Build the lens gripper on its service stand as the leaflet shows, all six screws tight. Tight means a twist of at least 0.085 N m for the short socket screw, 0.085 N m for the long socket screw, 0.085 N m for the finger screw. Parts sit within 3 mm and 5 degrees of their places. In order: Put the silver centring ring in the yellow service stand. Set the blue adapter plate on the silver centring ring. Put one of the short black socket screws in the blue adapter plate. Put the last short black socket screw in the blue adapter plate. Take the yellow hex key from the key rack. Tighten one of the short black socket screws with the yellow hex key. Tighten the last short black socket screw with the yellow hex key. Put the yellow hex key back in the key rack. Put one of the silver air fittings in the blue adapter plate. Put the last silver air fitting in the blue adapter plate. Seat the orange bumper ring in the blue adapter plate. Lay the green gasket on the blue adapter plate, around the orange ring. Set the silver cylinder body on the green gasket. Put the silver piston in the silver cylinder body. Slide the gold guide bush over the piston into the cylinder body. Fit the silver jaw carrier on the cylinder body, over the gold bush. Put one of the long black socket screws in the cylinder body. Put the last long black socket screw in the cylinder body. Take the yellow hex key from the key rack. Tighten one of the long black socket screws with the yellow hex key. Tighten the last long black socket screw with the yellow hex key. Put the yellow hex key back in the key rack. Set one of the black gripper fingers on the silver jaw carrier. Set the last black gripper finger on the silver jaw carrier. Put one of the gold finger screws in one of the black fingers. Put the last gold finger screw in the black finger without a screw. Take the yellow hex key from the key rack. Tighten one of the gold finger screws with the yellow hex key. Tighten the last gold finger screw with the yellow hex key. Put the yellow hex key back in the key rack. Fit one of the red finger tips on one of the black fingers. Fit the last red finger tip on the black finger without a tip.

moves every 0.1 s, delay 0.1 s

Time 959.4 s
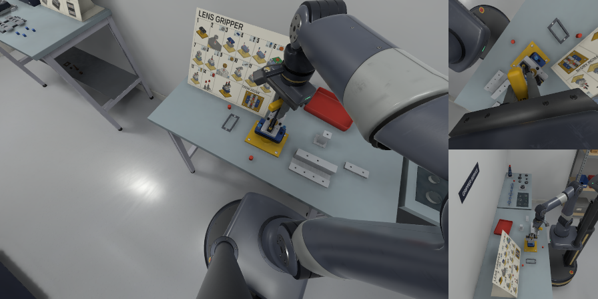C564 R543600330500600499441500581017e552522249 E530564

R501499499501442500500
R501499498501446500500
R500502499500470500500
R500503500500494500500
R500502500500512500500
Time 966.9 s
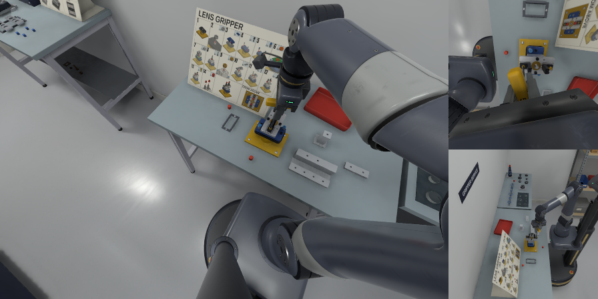C564 R543602330500600500529500596017e552522250 E530564

R501500499500557501500
R500500499500558500500
R500500499500557500500
R501500499500557501500
R501500499500557501500
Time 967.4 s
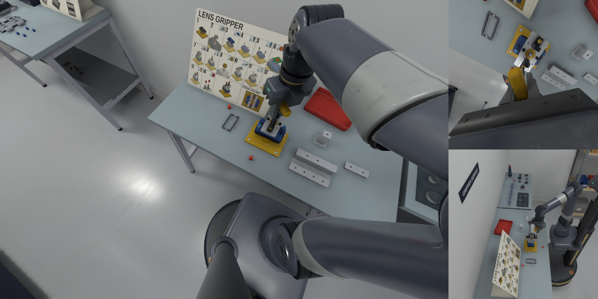C564 R543602331500600500598500520017e552522250 E530564

R501499500499557501500
R500499500499557500500
R500499499500558500500
R500499498501556500500
R501499499500557501500
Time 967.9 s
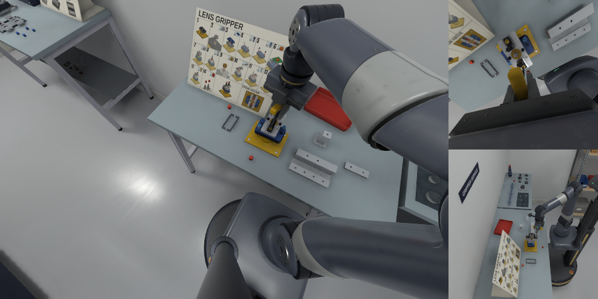C564 R543602330500600500563500422017e552522250 E530564

R501499499500557501500
R500499499500557500500
R500499499500556500500
R501499499500557501500
R501499499500553501500
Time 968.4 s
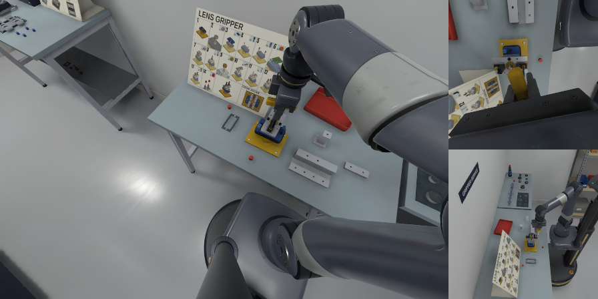C564 R543602330500600500462500407017e552522249 E530564

R500499499500534500500
hold
hold
hold
R501497499500492501500
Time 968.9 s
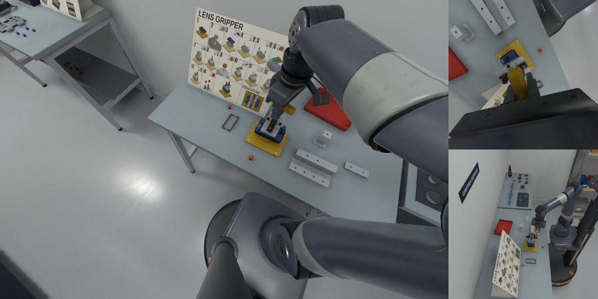C564 R543602330500600501429500430017e552522249 E530564

R500495499500482500500
R501495500500465500500
R501498500500450500500
R501500499500444500500
R500500499500442500500
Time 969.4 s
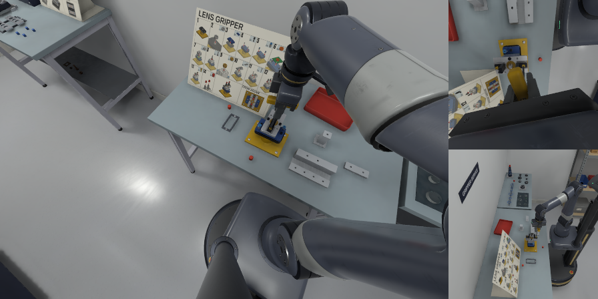C564 R543600330500600501481501402017e552522249 E530564

R500499500500442500500
R501499500500442500500
R501500500500442500500
R501500499500441500500
R500500499500442500500
